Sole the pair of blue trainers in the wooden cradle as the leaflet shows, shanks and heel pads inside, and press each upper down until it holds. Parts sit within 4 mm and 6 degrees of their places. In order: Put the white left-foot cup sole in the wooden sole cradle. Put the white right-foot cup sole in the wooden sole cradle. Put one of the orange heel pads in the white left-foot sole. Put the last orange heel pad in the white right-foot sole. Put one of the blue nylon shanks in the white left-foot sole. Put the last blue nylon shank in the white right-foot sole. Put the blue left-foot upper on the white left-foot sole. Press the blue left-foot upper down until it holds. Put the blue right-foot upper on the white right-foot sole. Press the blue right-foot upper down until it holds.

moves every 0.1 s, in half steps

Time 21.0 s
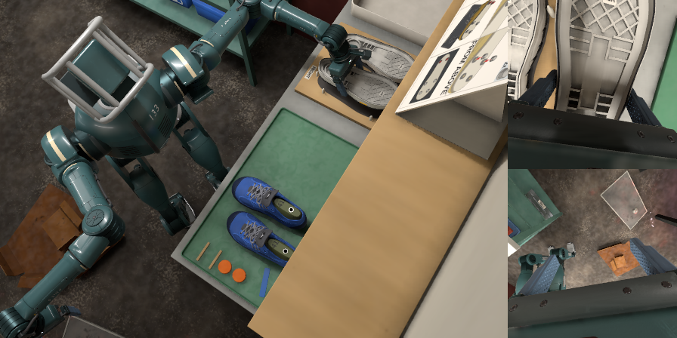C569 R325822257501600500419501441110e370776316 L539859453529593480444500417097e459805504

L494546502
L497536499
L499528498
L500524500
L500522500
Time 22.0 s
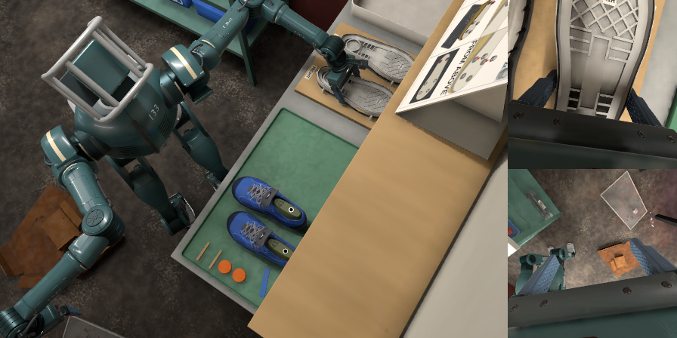C569 R325822257501600500419501441110e370776316 L538871453529593480444500417097e460805504

L500504500500500500509
hold
hold
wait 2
L500494500
L500472500
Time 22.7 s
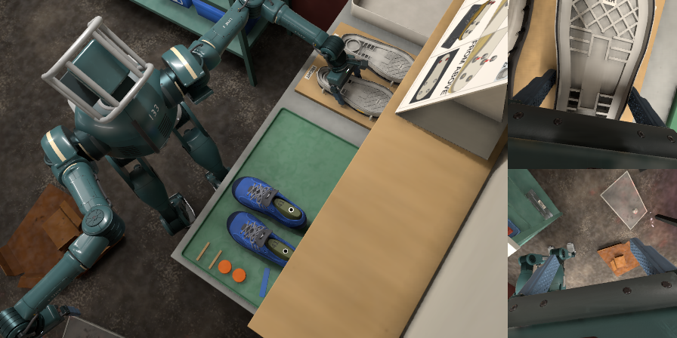C569 R325822257501600500419501441110e370776316 L539871453529593480444500417106e460805504

L498446501e492506505
L494424494e492506505
L489414483e497502502
L477430460
L463452436
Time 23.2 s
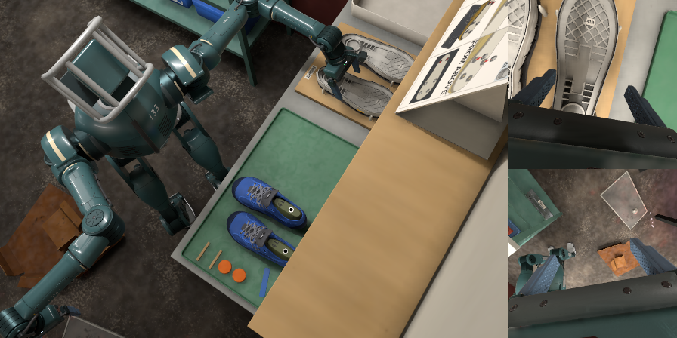C569 R325822257501600500419501441110e370776316 L535852448530593480444500417106e458805505

L447470411
L436476394
L431480387e536496472
L429480384e547496462
L428480382e553494453
